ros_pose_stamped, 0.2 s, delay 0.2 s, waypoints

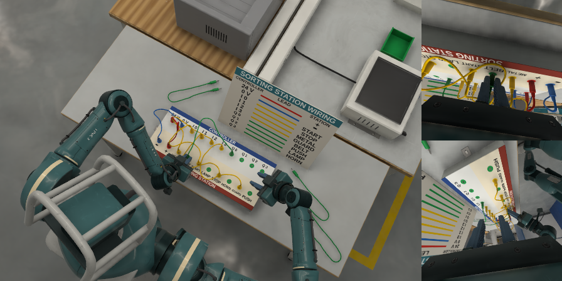R 404 -284 221, 14 63 -76, -98 21 0, 30. L 377 -10 76, 65 -5 -76, 8 100 0, 10. Base. Camera 110 -253 1511, 25 13 -96, 49 -87 1
right_pose: {position: {x: 0.4045, y: -0.2836, z: 0.2209}, orientation: {x: -0.589, y: 0.731, z: 0.214, w: 0.268}}
right_gripper: {position: 0.0302}
left_pose: {position: {x: 0.3775, y: -0.0104, z: 0.0761}, orientation: {x: 0.036, y: 0.936, z: -0.012, w: 0.350}}
left_gripper: {position: 0.0100}
base: {forward: 0.0000, left: 0.0000, turn_left: 0.000}

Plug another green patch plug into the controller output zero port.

right_pose: {position: {x: 0.4058, y: -0.2833, z: 0.2199}, orientation: {x: -0.589, y: 0.732, z: 0.214, w: 0.268}}
left_pose: {position: {x: 0.3783, y: -0.0097, z: 0.0650}, orientation: {x: 0.036, y: 0.938, z: -0.011, w: 0.346}}
left_gripper: {position: 0.0000}
base: {forward: 0.0000, left: 0.0007, turn_left: 0.000}
